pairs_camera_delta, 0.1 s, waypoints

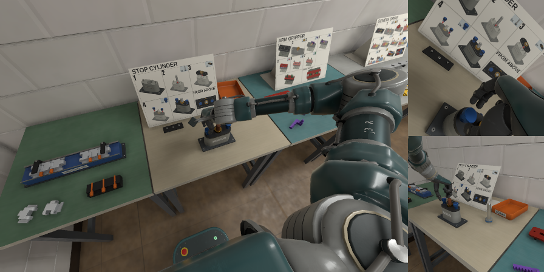R 18 -36 686, 1 58 82, -35 -76 55, 33, tips 15 23 124, 24 71 126, 7 71 125, -10 40 66, -21 39 60. Base. Head -20 55. Camera 671, 0 -57 -82

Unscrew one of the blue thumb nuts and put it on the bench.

position x=-1 y=+0 z=+0 rotation rx=+0.5 ry=+16.3 rz=+23.4 grip=+1 thumb thumb_x=+0 thumb_y=+0 thumb_z=+0 index index_x=+0 index_y=+0 index_z=+0 middle middle_x=+0 middle_y=+0 middle_z=+0 ring ring_x=+0 ring_y=-1 ring_z=-1 little little_x=+1 little_y=+0 little_z=+0 | base forward=+0 left=+0 turn_left=+0.0
